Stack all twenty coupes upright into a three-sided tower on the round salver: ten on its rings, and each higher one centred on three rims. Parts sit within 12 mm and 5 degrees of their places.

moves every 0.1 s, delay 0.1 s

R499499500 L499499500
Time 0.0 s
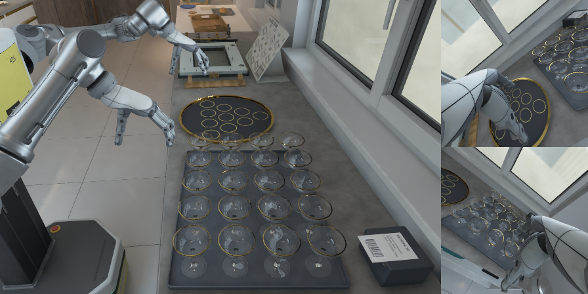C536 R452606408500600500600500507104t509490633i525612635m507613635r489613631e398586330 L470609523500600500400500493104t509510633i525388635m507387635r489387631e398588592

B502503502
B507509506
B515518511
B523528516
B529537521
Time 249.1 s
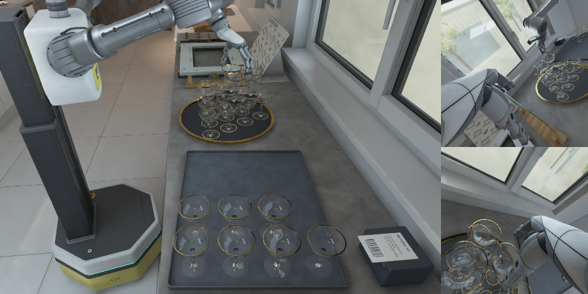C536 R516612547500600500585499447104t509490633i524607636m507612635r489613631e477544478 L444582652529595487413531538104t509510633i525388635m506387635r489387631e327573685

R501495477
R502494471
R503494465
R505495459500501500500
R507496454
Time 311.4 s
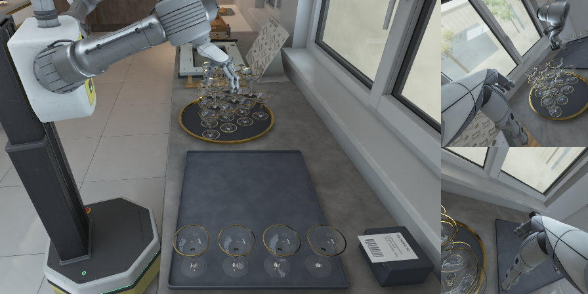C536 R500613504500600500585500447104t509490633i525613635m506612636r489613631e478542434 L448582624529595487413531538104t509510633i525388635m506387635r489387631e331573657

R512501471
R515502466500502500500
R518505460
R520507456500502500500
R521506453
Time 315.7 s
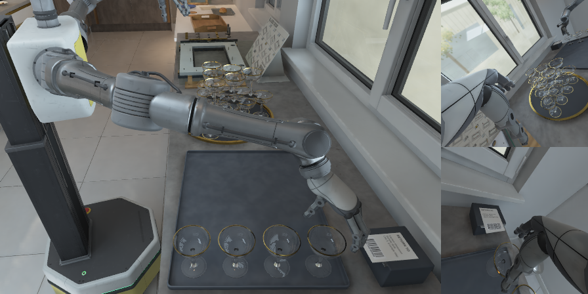C536 R564641370500600500573500432104t509490633i525613635m506612636r489613631e460570386 L448582623529595488413531538104t509510633i525388635m506387635r489387631e331573657

hold
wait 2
R498500500
R498501500
R498504499
R498506499
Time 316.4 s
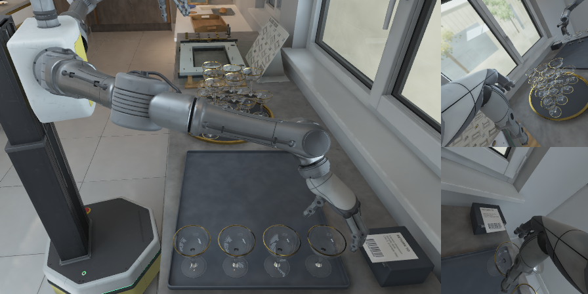C536 R563641370500600500573500432104t509490633i525613635m506612636r489613631e459569385 L448582623529595488413531538104t509510633i525388635m506387635r489387631e331573657

R498508499
R498510500
R499510500
R499510500499500500500
R498508500e505502505
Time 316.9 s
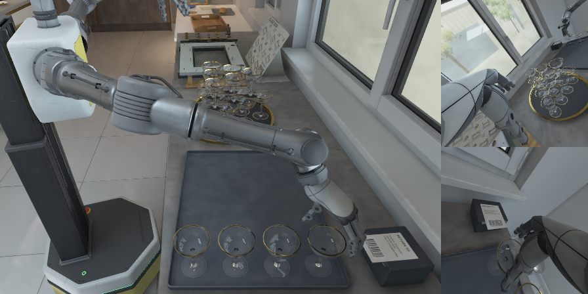C536 R563646369500600500573500432104t509490633i525613635m506612636r489613631e460572386 L448582623529595488413531538104t509510633i525388635m506387635r489387631e331573657

R498506501
R499503500
R499502500
R499502500
R499501501
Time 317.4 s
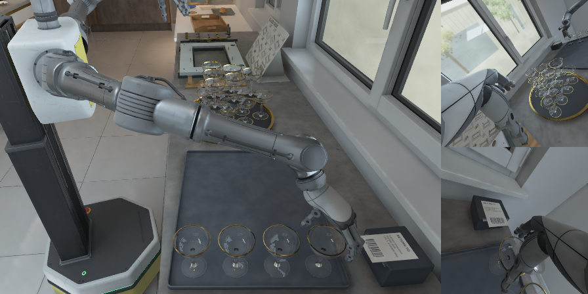C536 R563650369500600500573500432104t509490633i525613635m506612636r489613631e461572387 L448582623529595487413531538104t509510633i525388635m506387635r489387631e331573656

hold
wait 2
Rt500503501i500496501m500497500r500497500
Rt501504501i500495501m500496500r500495500
Ri500495500r500495500
Ri500496499m500496499r499495500
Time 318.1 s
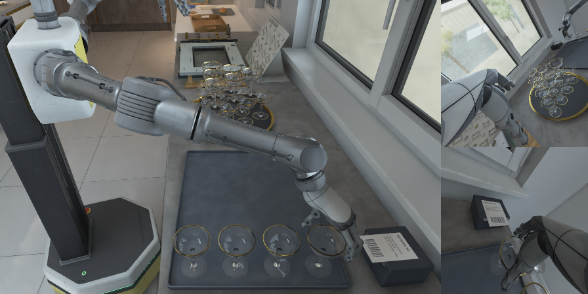C536 R563650370500600500573500432101t509492634i525609636m506610636r489610631e461573387 L448582623529595488413531538104t509510633i525388635m506387635r489387631e331573656

Rt500501500i500496500r499495500
Ri500495500m500496500r500495500
Rt499495499i500494500m500494500r500495500
Ri500495500r500495500
Ri500495500m500495500r500495500
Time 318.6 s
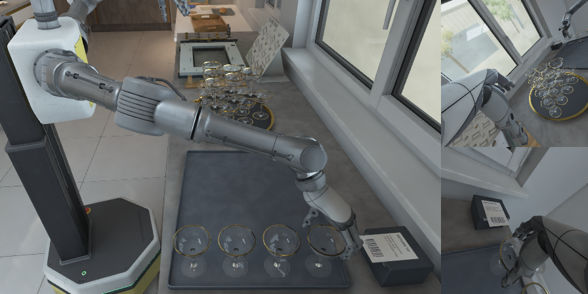C536 R563650370500600500573500432092t509493634i525600635m506603635r489602631e461573387 L448582623529595487413531538104t509510633i525388635m506387635r489387631e331573656

Ri500495500m500495500r500495500
Ri500495500m500495500r500495500
Ri500495500m501495500r500495500
Ri500495500m501495500r500495500
Ri500495500m500495500r500495500
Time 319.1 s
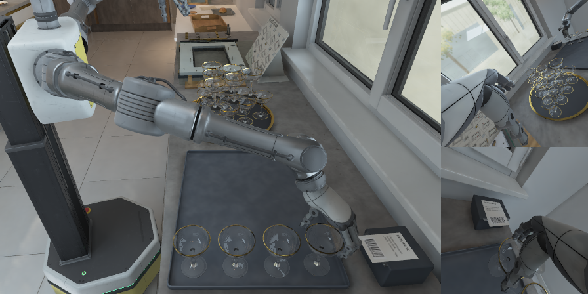C536 R563650370500600500573500432088t509490633i525592635m506595635r489594631e461573387 L448582623529595488413531538104t509510633i525388635m506387635r489387631e331573656

Ri500495500m500495500r500495500
Ri500495500m500495500r500495500
Ri500495500m500495500r500495500
Ri500495500m499500500r500495500
Ri500499500m500501500r500501500
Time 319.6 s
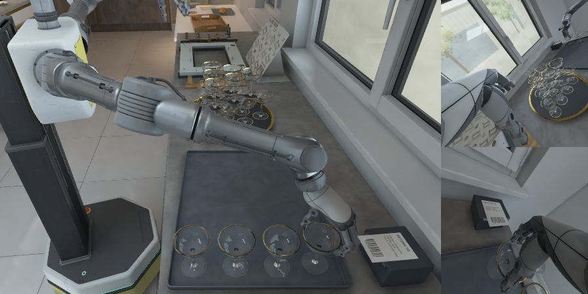C536 R563650370500600500573500432081t509489633i525585635m507588635r489586631e461573387 L448582623529595488413531538104t509510633i525388635m506387635r489387631e331573656

Rt501510503i500499500m500499500r500499500
Rt501514504i499497500m500497500
Rt501516503i499494499m500496499
Rt500515503i499493499
Rt500514503m500495499
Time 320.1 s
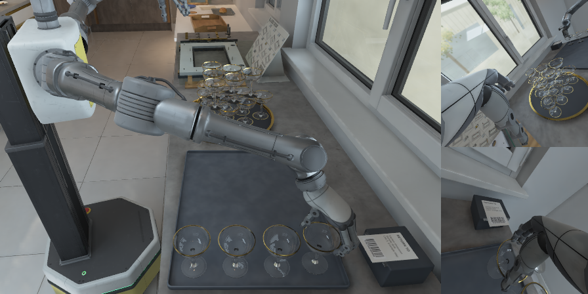C536 R563650370500600500573500432079t509491633i525584636m506589635r488587632e461573387 L448582623529595487413531538104t509510633i525388635m506387635r489387631e331573656

Rt500513502
Rt500513502
Rt500513502
R498497500t499513502
R498495500t499513503
R499491500t499513503
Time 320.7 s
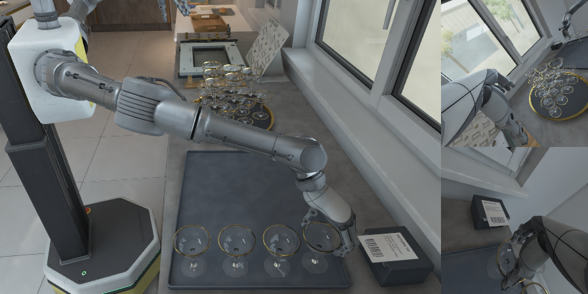C536 R563650369500600499573500432078t509491633i525584635m506588635r488587632e461573387 L448582623529595488413531538104t509510633i525388635m506387635r489387631e331573656

R499486501t499513502
R499481500t499514502
R499476501t499513502
R499471500t499513502
R498466499t499513502
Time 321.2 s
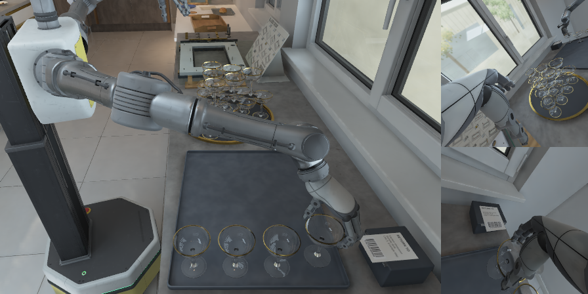C536 R563642370500600500573500432078t509491633i525584635m506588635r488587632e460570386 L448582623529595488413531538104t509510633i525388635m506387635r489387631e331573656

R497461500t499513502
R496457505t498513502r501497499
R493454511500499500500t498513503
R490453518500498500500t498513503m500496500
R488456526500498501500t498513503r500498500
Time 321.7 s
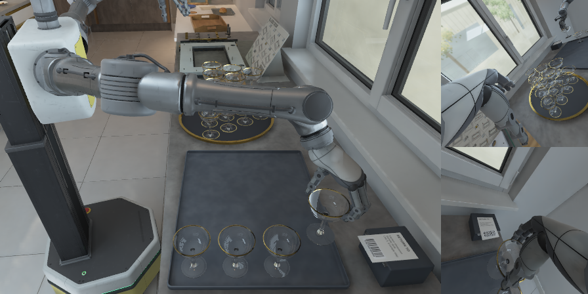C536 R562621372500600500574499432079t509491633i525584635m506588635r489586631e456561384 L448582623529595488413531538104t509510633i525388635m506387635r489387631e331573656

R488462534500497501500t498514502
R486472542500496501500t498513502
R484482547500496501500t498513502
R482488549500496501500t498513502
R481489546501496501500t498513502e497490502
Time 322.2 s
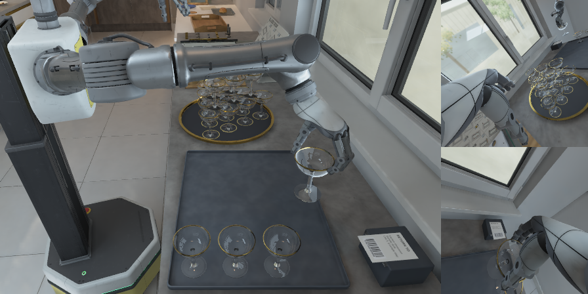C536 R555606392500600499578499437079t509491633i525584635m506588636r489587631e451553383 L448582623528595488413531538104t509510633i525388635m506387635r489387631e331573656

R479488545501495501500t498513502
R478488546501495501500t498513502
R479488549500496501500t498513502
R480489550500496501500t497513502
R480489551501495501500t497513502
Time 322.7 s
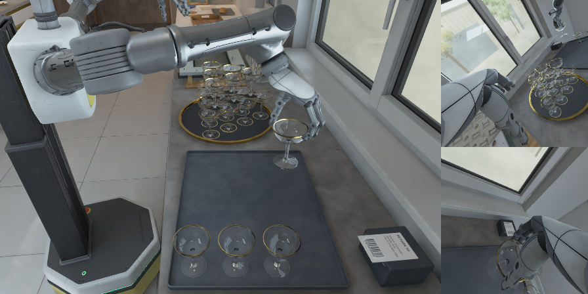C536 R545600416500600499582499443078t509491633i525584635m506588636r489587631e449549383 L448582623529595488413531538104t509510633i525388635m506387635r489387631e331573656

R479490549501495501500t497513502
R479489548500496501500t497512502e509490514
R480489546500496501500t497512502
R481488546500496501500t497512502
R480489546501495501500t497513502
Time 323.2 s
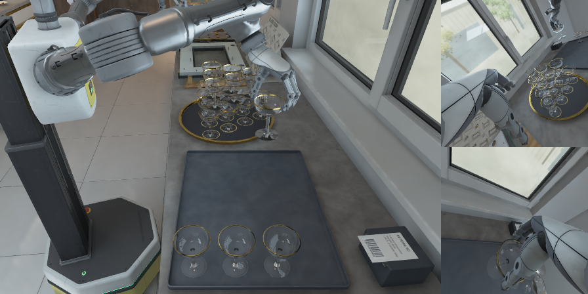C536 R535595441500600499586500449079t509491633i525584635m506588636r489587631e452545388 L448582623529595487413531538104t509510633i525388635m506387635r489387631e331573656

R480489547501495500500t497513502
R479489548500496500500t497513502
R479489549500496501500t497513502e516487527 L498499499
R480491548500496501500t497512502
R481492547500495500500t496512502
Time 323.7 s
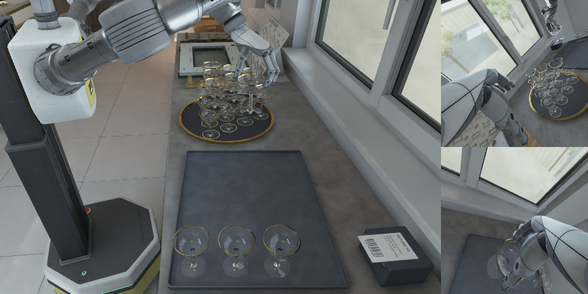C536 R525590466500600500590500456078t509491633i525584635m506588636r489587631e459540399 L448582623529595488413531538104t509510633i525388635m506387635r489387631e331573656

R482493547501495500500t496512502
R483492548501496501500t496513502i500494499
R485492549500496501500t496513502
R486494550500496500500t496513502e513490540
R486496551501495500500t496513502
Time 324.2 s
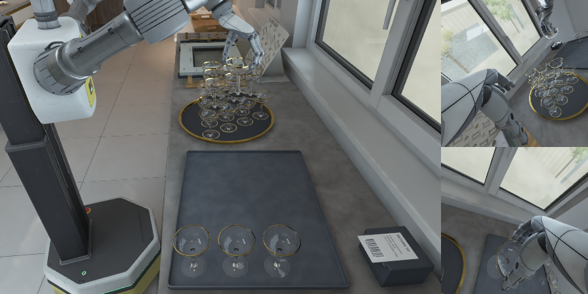C536 R517587492500600499593500463078t509491633i525584635m506588636r489586631e467535415 L448582623529595488413531538104t509510633i525388635m506387635r489387631e331573656

R486496550501495500500t496512502
R487496549500496500500t496512502
R488496548500496500500t496512502
R488497547501495500500t496513502
R489498546501495500500t496513502
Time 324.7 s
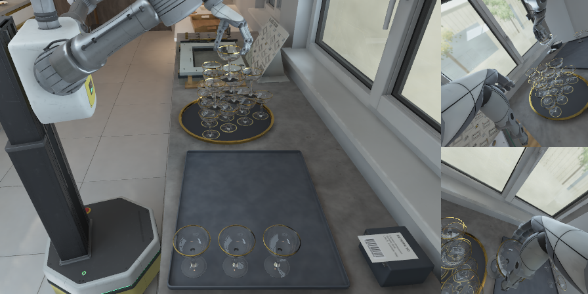C536 R510585518499600499596500470078t509491633i525584635m506588636r489586631e472531438 L448582624529595487413531538104t509510633i525388635m506387635r489387631e331573656

R488499545501496499500t496512502
R488499544501496499500t496512502
R489498541501496500500t496512502
R491497537501496500500t496512502
R491497534501497500500t496512502
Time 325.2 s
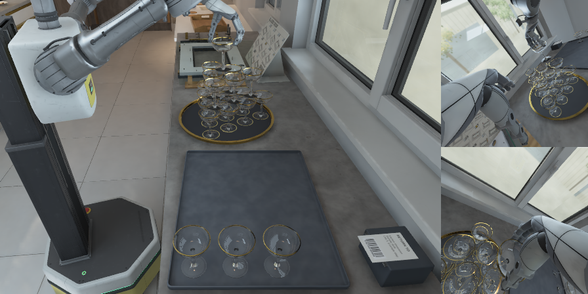C536 R505585542499600499597501478078t509491633i525584635m506588636r489586631e473531459 L448582624529595487413531538104t509510633i525388635m506387635r489387631e331573656

R491498531501497499500t496512502
R491499529500497499500t496512502
R492500527500497500500t495512502
R493502525501498500500t495512502
R494504522501498500500t495512502
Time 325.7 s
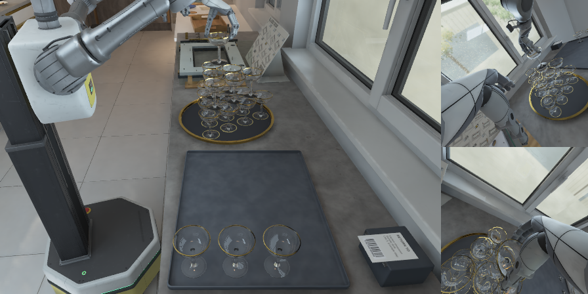C536 R501585559499600499599501483078t509491633i525584635m506588636r489586631e471532474 L448582624529595487413531538104t509510633i525388635m506387635r489387631e331573656

R494505519501498499500t495512502
R495506517t495512502
R496507514500499500500t495512502
R497507510500499500500t495512502
R498506507t495512502
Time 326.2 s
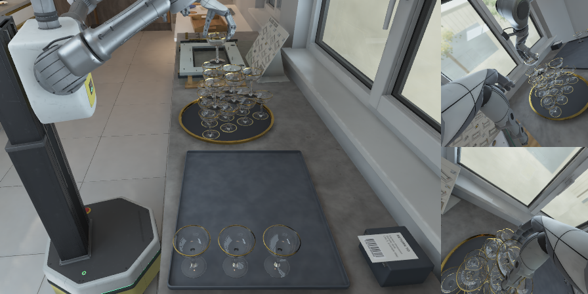C536 R499588569499600499599500485079t509491633i525584635m506588636r489586631e469534484 L448582624529595487413531538104t509510633i525388635m506387635r489387631e331573656

R499505503501499500500t495512502
R498503501t495512502
R498501499t495512502
Rt495512502
Rt495512502
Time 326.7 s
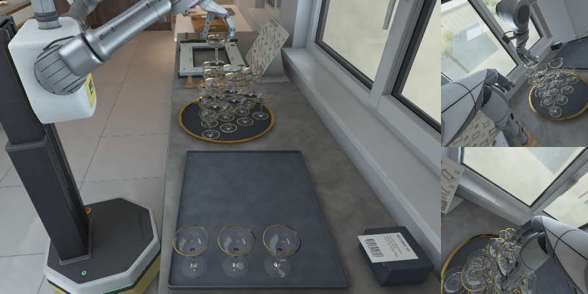C536 R499591571500600500599500486079t509491633i525584635m506588636r489586631e469536486 L448582623529595487413531538104t509510633i525388635m506387635r489387631e331573656

Rt495512502
Rt495512502
Rt495512502
Rt495512502
R500499497t495512502
Rt495512502
Rt496512502
R499499498t496512502
Rt496512502
Rt496512502
R500500498t496512502
R501501499t496512502
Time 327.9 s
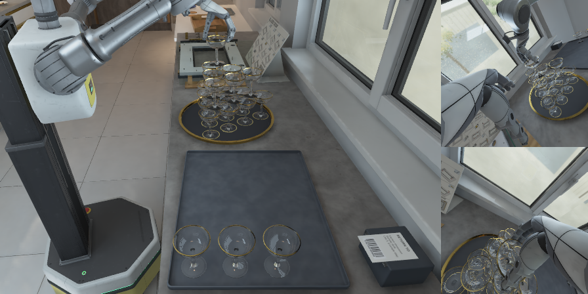C536 R499591570500600500599500486078t509491633i525584635m506588636r489586631e470536486 L448582623529595487413531538104t509510633i525388635m506387635r489387631e331573656

R501503499t496512502
R501503499t496512502
R501503499t496512502i499494500
R502503499t496512502
R502504498500500501500t496512502
